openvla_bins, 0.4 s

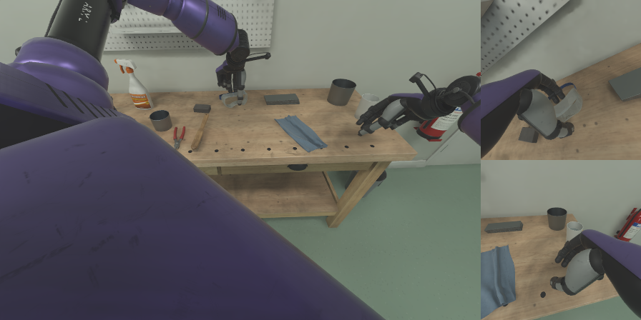R 555 -148 846, -47 48 74, 45 -59 67, 49, tips 26 45 218, 41 119 219, 11 120 219, -17 70 115, -37 68 104. L -23 -370 1091, 2 70 71, 32 67 -67, 85, tips 26 -26 218, 41 -138 220, 11 -137 220, -18 -70 116, -37 -68 104. Camera 590, -1 -69 -72

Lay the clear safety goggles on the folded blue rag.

128 128 128 128 128 128 74 128 128 128 128 128 128 128 128 128 128 128 128 128 128 128 128 128 128 128 128 128 108 128 122 128 128 133 128 128 134 128 128 128 128 128 128 128
